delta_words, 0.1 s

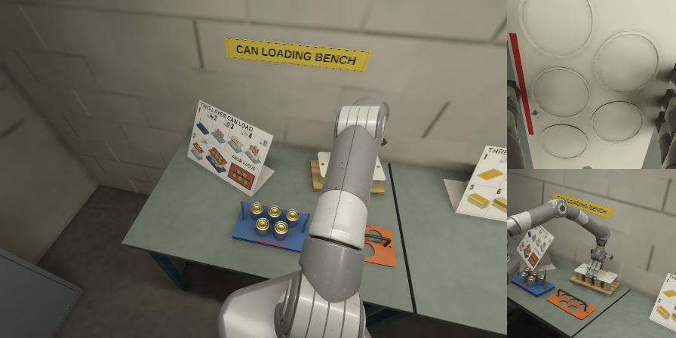R 440 824 726, 0 100 0, -7 0 -100, 152, tips 0 -88 178, 30 87 179, 0 87 179, -30 87 179. Base. Camera 928, 0 76 65, 100 0 0

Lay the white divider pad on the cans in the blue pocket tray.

R up 2 tipaway 0 close 15t500525507i500488504m500488504r500488504 B500500500
